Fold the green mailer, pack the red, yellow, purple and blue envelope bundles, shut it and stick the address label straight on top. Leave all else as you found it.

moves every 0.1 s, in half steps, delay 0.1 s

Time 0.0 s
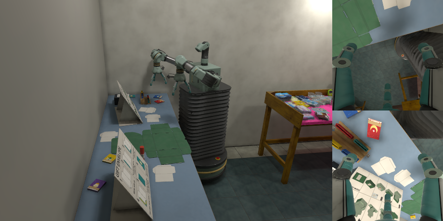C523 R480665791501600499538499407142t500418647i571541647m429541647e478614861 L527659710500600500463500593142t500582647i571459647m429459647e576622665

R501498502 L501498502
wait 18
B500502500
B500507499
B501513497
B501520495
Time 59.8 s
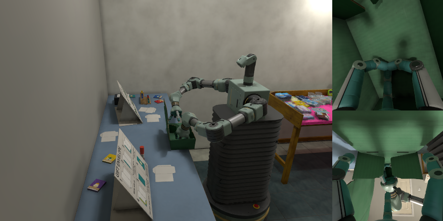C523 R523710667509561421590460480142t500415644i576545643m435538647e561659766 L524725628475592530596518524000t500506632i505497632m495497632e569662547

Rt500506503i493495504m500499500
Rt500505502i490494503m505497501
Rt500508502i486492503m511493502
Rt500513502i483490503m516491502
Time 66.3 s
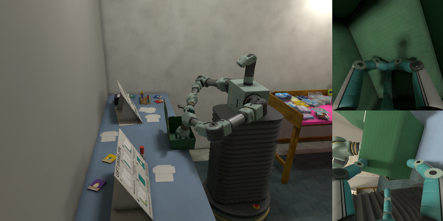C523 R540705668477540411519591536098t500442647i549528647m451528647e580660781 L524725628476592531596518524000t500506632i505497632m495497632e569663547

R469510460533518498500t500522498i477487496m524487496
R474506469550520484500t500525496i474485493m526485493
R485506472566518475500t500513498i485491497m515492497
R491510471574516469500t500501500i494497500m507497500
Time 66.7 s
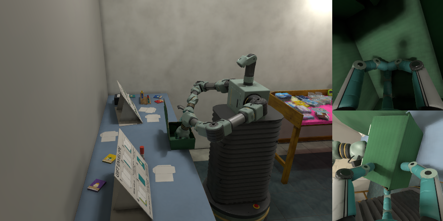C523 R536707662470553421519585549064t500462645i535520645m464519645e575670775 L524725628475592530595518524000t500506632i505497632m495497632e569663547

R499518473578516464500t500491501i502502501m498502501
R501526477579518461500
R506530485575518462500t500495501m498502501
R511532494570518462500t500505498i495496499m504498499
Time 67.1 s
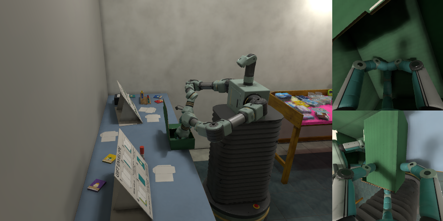C523 R535711659477586454540551576065t500460645i536521646m465520645e554661756 L524725628475592531596518524000t500506632i505497632m495497632e569663547

R516528505557498471500m505497499
R518518513542470484500i496496499m505497499
R517504518528444496500t500504499m503498499
R512496518519430506500
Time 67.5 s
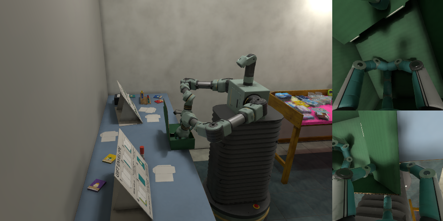C523 R538716660492599487546515588059t500462644i533518645m469518645e543653738 L524725628475592531596518524000t500506632i505497632m495497632e568662547

R506490515515426515500t500501500i499500500m499500500
R498488513513428520500t500499501i501501501m498501501
R479490507510444526500i502501501
R459496504506464528500t500497500i504503500m496503497
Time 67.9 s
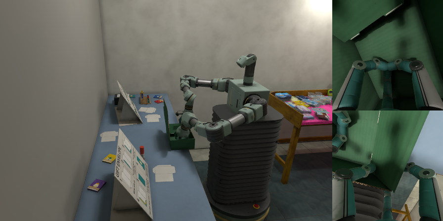C523 R539715663489599493505507600058t500461644i533518645m469517645e542646736 L524725628475592531596518524000t500506632i505497632m495497632e569662547

R457506501503484526500t500503499i498499499m500500499
R466514500500494521500t500505499i495497499m503499500
R482520501i495497499m506496500
R496524502498500508500t500504499i497498499m504497499
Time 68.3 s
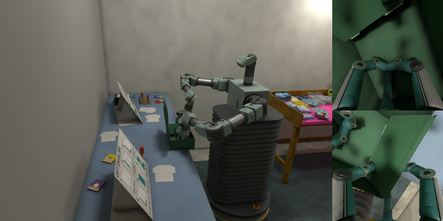C523 R532715663475597493489504599061t500460644i532519645m467520644e542643736 L524725628475592531596518524000t500506632i505497632m495497632e569663547

R504522503499502507500
R507522505503502510500t500502499i499499499
R512518505506502511500
R515516508506502511500m500499499
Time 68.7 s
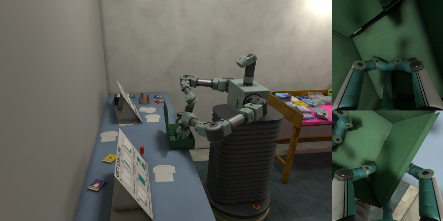C523 R532719664470595492488504599054t500463643i530517644m471518643e542646736 L524725628475592531596518524000t500506632i505497632m495497632e569663547

R515512508503500510500i500500499
R514510508499500507500t500502499
R511506508494500506500i500500499
R497498499500500500500 L500498500500500500500
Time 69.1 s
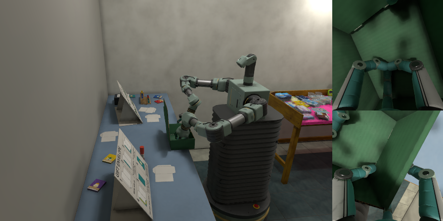C523 R534721665465593494489502599053t500463643i529517643m471517642e541647734 L524725628475592531596518524000t500506632i505497632m495497632e568663547

R496494497t500503498i499500499m501500499
Ri498499498m502499498
Rt500504498m502499498
hold
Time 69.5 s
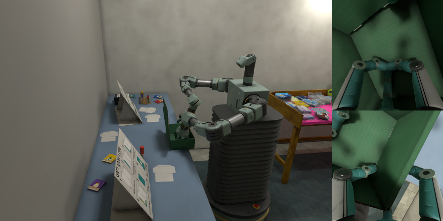C523 R533721665465593494489502599051t500464641i528516642m472516641e541647734 L523725628475592530596518523000t500506632i505497632m495497632e568662547

L504502500
R508500502i499500499 L507514501502500499500
R512500505498500501500t500503498m501498499 L510524501503500496500
R514502508492502502500m501498498 L513526502
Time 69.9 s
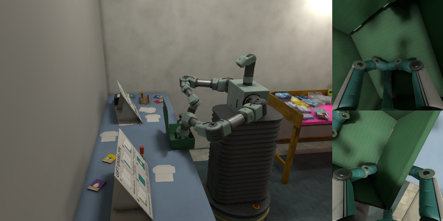C523 R534721665465593494489502599049t500465640i527516640m473516640e541646734 L524725628475592531595518524000t500506632i505497632m495497632e569662547

R510500510488502502500i500499499
R507500505489500501500
R504496500t500503498i499499499m501499499 L510526501
Rt500505497i498499498m502499498
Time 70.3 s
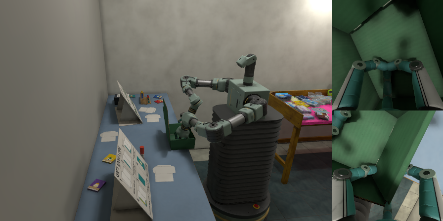C523 R535721665464593490489507599047t500466639i526515639m474515639e543648738 L524725628475592531595518524000t500505632i505496632m495496632e569663547

R504498498t500505497i497498497m503498497
R502498499t500505496i496498496m504497496
Rt500505496i496498496m505496496
Rt500508494i493496491m508494490
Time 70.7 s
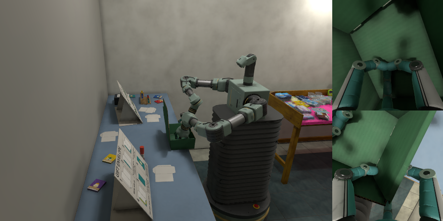C523 R536721665464593489489507599041t500469636i522513636m476515636e543648738 L524725628475592531595518523000t500505632i505496632m495496632e569662547

Rt500512493i491495491m510492490
Ri493495494
Rt500511497i493494497m508491496
Ri494494497m508491496
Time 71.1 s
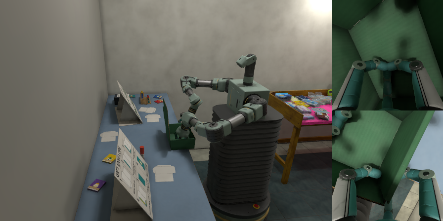C523 R535721665464593489489507599028t500476631i516511629m483513630e543648738 L524725628475592531595518523000t500505632i505496632m495496632e569662547

R501498497t500509497i493493497
R489500497503496496500t500510496i493492496m508490495
R480500497507494492500t500506498i496495498m504494498
R474502498507492492500t500502499i500499499m500498499
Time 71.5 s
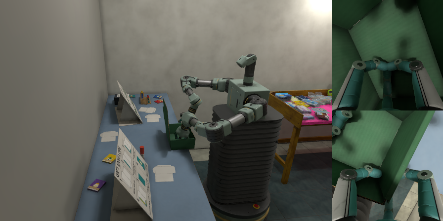C523 R535721665466593489488507599024t500477632i514512630m486513630e543648738 L524725628475592531595518523000t500505632i505496632m495496632e569662547

R474502498506494494500t500500499i502500500m499501500
R483502502t500500499i504500501m498501500
R494500506501498502500t500502500i505498503m496498502
R500498509500500504500t500505499i499496501m501495500
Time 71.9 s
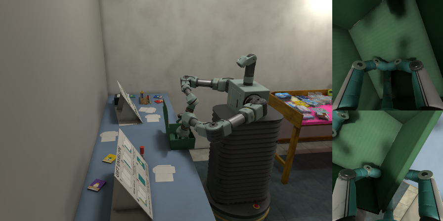C523 R532721665469595491485504599026t500476632i514512629m484513630e543647738 L524725628475592531596518523000t500505632i505496632m495496632e569663547

R501498511498500505500t500510496i493493496m508492495
R503500510497502504500t500516492i486491490m515491490
R503500510496502505500t500518490i486491489m514491490
R505500509496502505500t500518489i490492492m508492493
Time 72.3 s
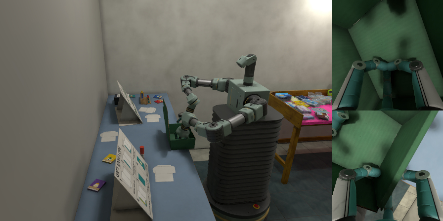C523 R532721666467594490485505599017t500476633i509509628m491509628e543647739 L524725628475592531595518523000t500505632i505496632m495496632e568663547

R506500506496500505500t500517489i495493496m503493497
R508498502t500517490i493493496m506492497
R507496496t500512494i491493495m509493495
R505496497498500501500t500513493i490492493m510493493
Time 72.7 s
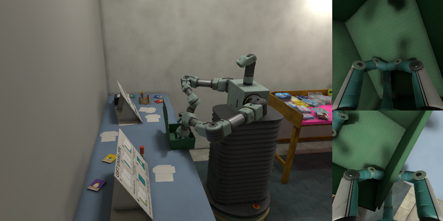C523 R533721667464593488485507599006t500484631i507506627m493506627e544648741 L524725628475592531596518523000t500505632i505496632m495496632e569662547

Rt500514492i489491491m511492491
hold
Rt500514491i488490490m511491490
hold
R504500498
R504506498497500499500
R504514498
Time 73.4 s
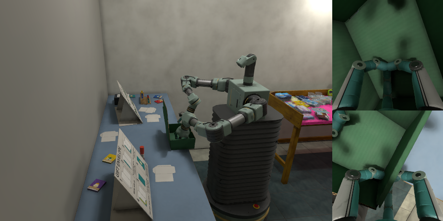C523 R533721667464592487486508599006t500485632i506506628m494506629e544648741 L524725628475592531596518523000t500505632i505496632m495496632e569662547

R504518498495500498500
R505524497495498498500
R505528497494498497500
R506530499494498497500i489490491m511490491
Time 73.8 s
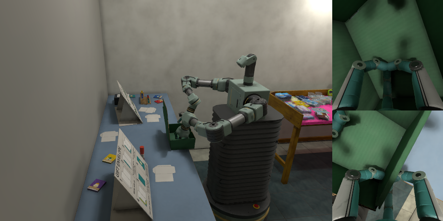C523 R533721666464592485486510598006t500485631i506507628m494507628e545650742 L524725628475592531595518523000t500505632i505496632m495496632e569663547

R506530499496500497500
R506526499
hold
hold
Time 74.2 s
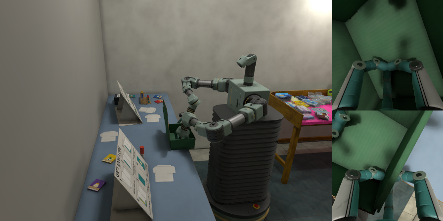C523 R533723666464591482486514598007t500486630i507507628m494508629e546652744 L524725628475592531595518523000t500505632i505496632m495496632e569663547

hold
R504504495511500499500 L505498504503496496500
R500492491521500500500 L497470506503494496500
R484488488523500501500 L481436506503494496500
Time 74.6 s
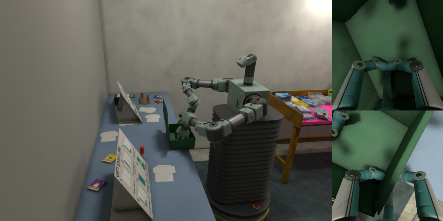C523 R533723666464592483486512598007t500486630i507508629m494508629e545652743 L524725628475592530595518524000t500505632i505496632m495496632e568662547

R466488487517502502500 L464404501
R450490488i488489489m511489488 L455388497
R441494489504504503500 L451384497500502500500
R434496488 L448384496
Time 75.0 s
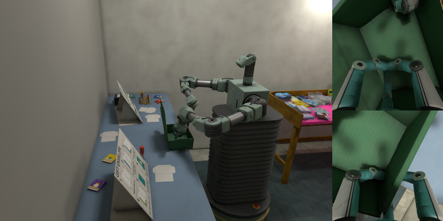C523 R528722664464593494486501599006t500486631i506508630m494508630e542647735 L519713628476592531595516526000t500505632i505496632m495496632e566654549

R435496490t500510494i491492491m509492491 L454390491500504500500
R455494497500502500500t500503498i497497497m503497497 L487416459
R477488508499502498500t500499500i501500500m499500500 L523444428
R491462512501502493500t500498500i502501500m498501500 L548468403
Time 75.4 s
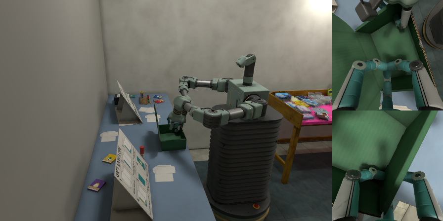C523 R517722663463593495488500599006t500486631i506508630m494508631e541647733 L511695627477592531596516525000t500505632i505496632m495496632e565642550

R492430511502500487500t500499500i501500500m500500499 L554476398501500502500i482511484
R488400507505498479500t500499500i501501500m499500500 L549484402500496500500t500491493i487508489m513508489
R486386508505496477500t500496500i503502500m497502500 L545488407500490500500t500499497i496503496m504503496
R488398516508490485500t500486500i515507501m484507501 L538490415498470501500t500513501i510495500m490495500
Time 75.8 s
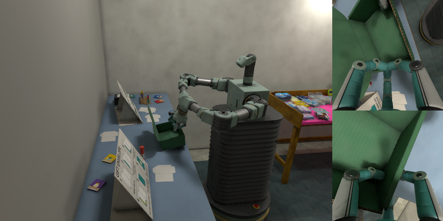C523 R515713665469595496488500599010t500484631i507508630m492509631e542641735 L519690610476592531595517525000t500506632i505496632m495496632e576640536

R496422530507484496500t500494501i507502501m491502501 L535492422499450503500t500504500i504498500m496498500
R501448543507478505500t500491501i512504502m488504501 L532492430498432505500t500510502i509494501m491494502
R503462551506474511500t500493502i511504501m490504501 L530494434498424505500t500503500i504497501m496497501
R502470554507472512500t500490507i517508510m485508510 L527494433498420505500t500512501i510494501m490494501
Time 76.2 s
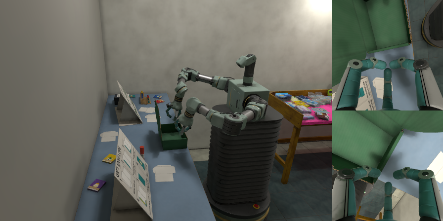C523 R514698669475597498480497598031t500474632i518512632m481513632e544630738 L525689596468591524586518547011t500514633i511494632m489493632e587640526

R502470554506472515500t500492508i507503503m494503503 L524494432498418505500t500502499i503499500m497499500
R503470555508472514500t500490510i509505509m491504509 L525492434498420505500t500509500i508496500m492496500
R506468561509468516500t500494505i503501503m497501503 L524492439497428504500t500502499i502499500m498499500
R508468582513460520500t500492505i510505508m490505508 L517494456499448503500t500510501i509495500m491495500
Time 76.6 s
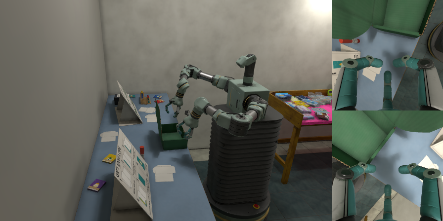C523 R514693678467595497465491593058t500462641i531518639m469518639e550626747 L529688583457590505554521581027t500522633i519489633m481489633e593638522

R510470597515454524500t500485503i514508505m486508505 L510496476498470501500t500511505i514492509m486492509
R509478579512464518500t500488502i513507504 L505496493498486501500t500520513i517490512m483490512
R506488545 Lt500524512i521488511m479488511
Rt500497500i503502500m497502500 Lt500518507i516491506m484491506
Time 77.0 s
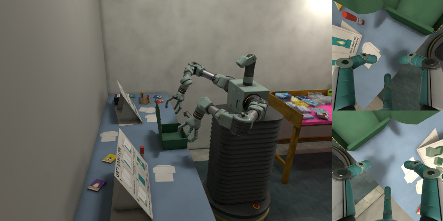C523 R514688692457590495445479581089t500447647i545526647m455526647e560624762 L531688577456590494533522592059t500537640i533481641m467481641e594637521

hold
hold
Lt500502500
hold
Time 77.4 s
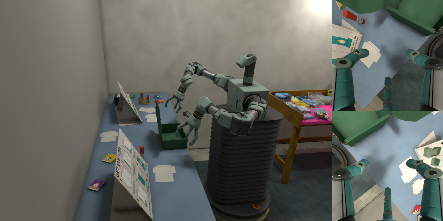C523 R514688693456590494443477579096t500444647i548528647m452528647e561624763 L531688577457590494532522592094t500555647i548472647m452472647e594637521

R504496503 L504496503t500501500
R504496503
L504498503
hold
hold
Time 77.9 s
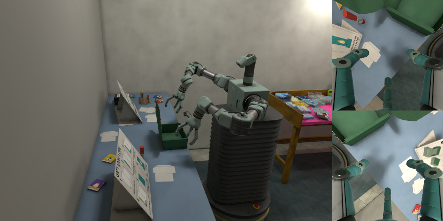C523 R515688694456590494444478579096t500444647i548528647m452528647e561624763 L531688578456590493532522592096t500556647i548472647m452472647e594637521

hold
R501506481498508496500t500504500i497498500m504498500
R500516463495518491500t500505500i492495500m504497500
R498524446492524489500i496497500m504497500
R495524441491526487500t500507500i494496500m507496500
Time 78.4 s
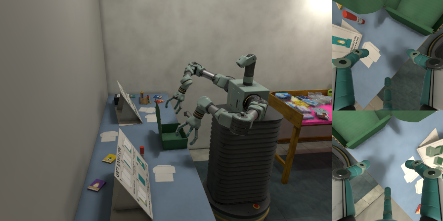C523 R514689690459591496448480583087t500448647i544525647m455526647e559624761 L531688578456590493532522592096t500556647i548472647m452472647e594637521

R495524441491526487500t500511496i496498500m510495496
R497524440491526487500t500511494i492496496m511494493
R496524443492528489500t500510491i490494490m506496494 L503496501
R496526443492528489500t500506493i489493487m507496491
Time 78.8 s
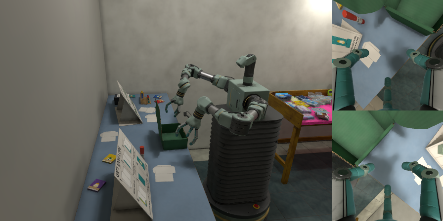C523 R514694680466594497460489591065t500460642i537521644m466520642e551627751 L531688578457590494532522592096t500556647i548472647m452472647e594637521

R494526444491526487500t500504495i492495490m504498494
R493526445491526487500t500505495i497498495m506496494
R494534451492524489500t500508496i497499498m503498497
R498544458493520492500i495498499m503498498
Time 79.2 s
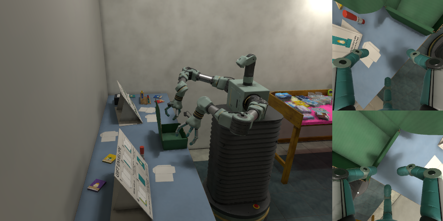C523 R512699670472596497475496597047t500468634i527515633m473516634e546630741 L531688578457590494532522592096t500556647i548472647m452472647e594637521

R502564474496514497500t500505499i496498500m504498499
R506578485496508502500t500497504i496498499m505497498
R506572494t500493503i498499500m503499500
R505552497497500504500t500504499i496498501m507496501
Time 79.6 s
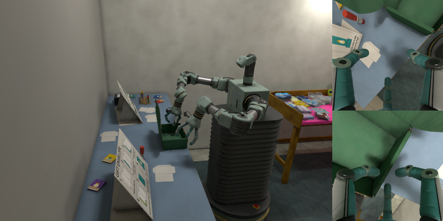C523 R512711665474597497483499599038t500471635i522513632m477513632e542638735 L531688577457590494532522592096t500556647i548472647m452472647e594637521

R504526498t500510497i496498501m503498501
R504512498t500512497i493496500m507496500
Rt500512499i490494500
R502500499t500509500i495497500m505497500
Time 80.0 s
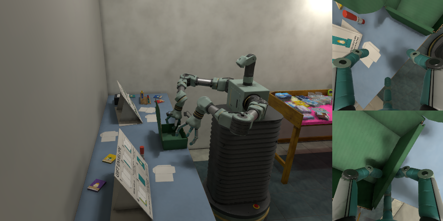C523 R513716665473596496483499599024t500480633i517510633m483510633e542642735 L531688578457590494532522592096t500556647i548472647m452472647e594637521

R502498499t500504500i495497500m505497500
Rt500496500i495497499m505497500
Rt500503497i493495495m506496496
Rt500510493i488492489m511493490
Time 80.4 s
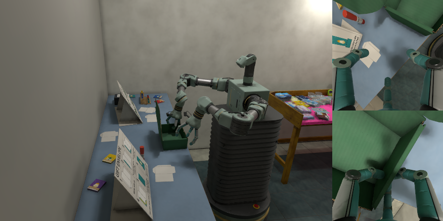C523 R513716665473596496483499599013t500483633i511507633m488507633e542643734 L531688577456590494532522592096t500556647i548472647m452472647e594637521

Rt500515490i486490486m514491486
R503496501i489490489m510492490
Rt500514491i489489490m511490491
hold
Ri489488490
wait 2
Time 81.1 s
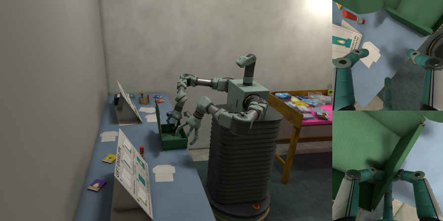C523 R513716664473596496483499599007t500485632i507506631m492506631e541643734 L531688578457590494532522592096t500556647i548472647m452472647e594637521

Rt500515489i490488489m510489489 B500496500
B502486500
B503471500
Rt500514490i492487490m508489490 B505457501
B506446501
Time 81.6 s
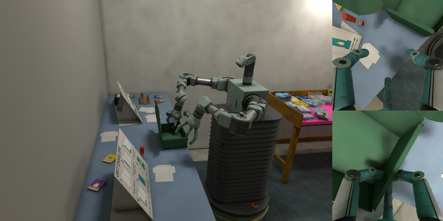C523 R512716668473596497483498598006t500485632i506506631m493506630e540643740 L530688581456590494532522592096t500556647i548472647m452472647e592637527

B507441500
B506440500
Rt500515489m507488491 B506445501
B505455501
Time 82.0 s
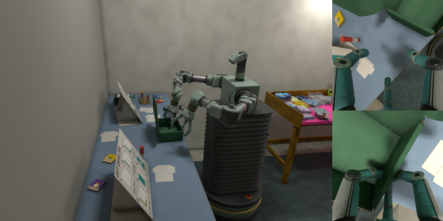C523 R505716693473596496483499598006t500485632i506506631m493506630e534643763 L524688607457590493532523592096t500556647i548472647m452472647e587637550

R504496495i493486490 B503469500
B501484500
hold
Ri494486491m506488492
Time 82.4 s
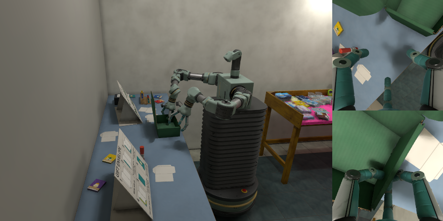C523 R502716707473596496482500598006t500485632i506506631m493506630e531642776 L520688620457590493532523592096t500556647i548472647m452472647e584637563

hold
hold
hold
Rt500515488i495486491m505488492
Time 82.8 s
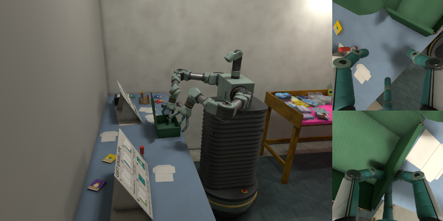C523 R503716705473596496482499598006t500485632i506506631m493506630e531643776 L521688619457590494532522592096t500556647i548472647m452472647e584637563

hold
hold
R501492502t500514490i494489493m505491494
R500482504t500507496i497495498m502496498
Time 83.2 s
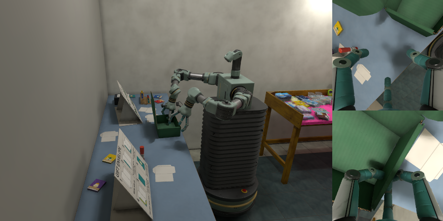C523 R502716706473596496482499598006t500485632i506506631m493506630e531643776 L521688619457590493532522592096t500556647i548472647m452472647e584637563

R499448507501500497500t500499500i501500500m499500500
R498414513
R493398538503504496500t500498500i502501500m498501500
R490402569505510497500t500500499i500500499m500500499
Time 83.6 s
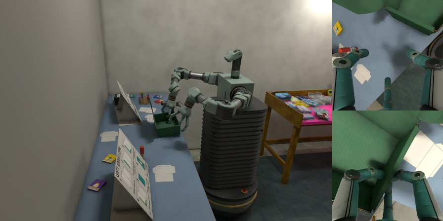C523 R502709707474596497482499598008t500483633i507506631m492506631e531638777 L521688619457590493532522592096t500556647i548472647m452472647e584637563

R486416599506516499500t500498499i502501500m498501500
R482428617507518501500t500496499i507503500m494503500
R483440628508520502500t500487500i515507501m486507501
R482450630510520501500t500497501i507503502m494502502
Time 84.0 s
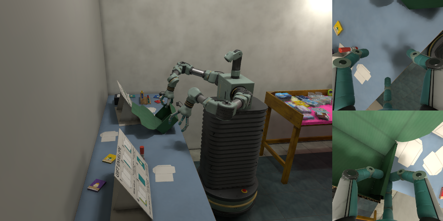C523 R499694721474597501490496599014t500480632i509508631m490508630e537628787 L521688619456590493532522592096t500556647i548472647m452472647e584637563

R483462632511520503500t500493501i511505501m490505502
R482474635509520504500t500494502i510505501m490505502
R483488637509520504500t500490506i516509510m484509510
R484500638509520504500t500480513i518510514m482510514
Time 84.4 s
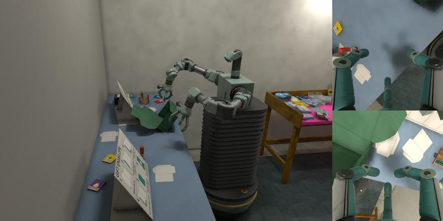C523 R496687744473596509501491600039t500470633i522514632m477514633e546624800 L521688619457590493532522592096t500556647i548472647m452472647e584637563

R485510640509520504500t500474511i522512511m478512511
R486516642510520506500t500474506i523513505m477513505
R490518644510520506500t500482501i517510501m483510501
R491520646510520506500
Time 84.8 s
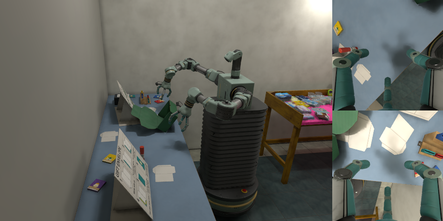C523 R493688768473595517514486598096t500443647i548528647m452528647e555626811 L521688619457590493532522592096t500556647i548472647m452472647e584637563

R491520646510520506500i504502500
R488522645508520507500t500499500
R488524641507522505500
R485524640507522505500
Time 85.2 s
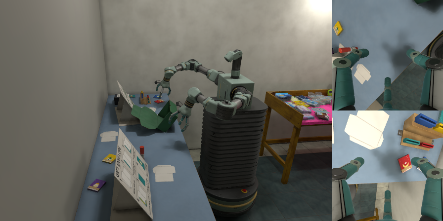C523 R490692793472593525526482595117t500434646i557533647m443533646e564631820 L521688619457590493532522592096t500556647i548472647m452472647e584637563

R485522640510520506500
R485520636510518506500
R491512596507512505500
R497504549
